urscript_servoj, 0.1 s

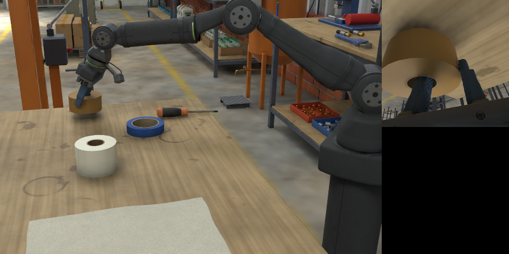R joints 67 66 30 0 58 1, 358 -794 66, 17 -40 -90, 92 38 1, 39. Camera 1372 233 515, -79 -49 -36, -52 85 0
servoj([1.1683, 1.1521, 0.5215, 0.0010, 1.0188, 0.0098])
rq_move(165)

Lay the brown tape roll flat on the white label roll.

servoj([1.0989, 1.0846, 0.6089, -0.0761, 1.0040, 0.1858])
rq_move(186)
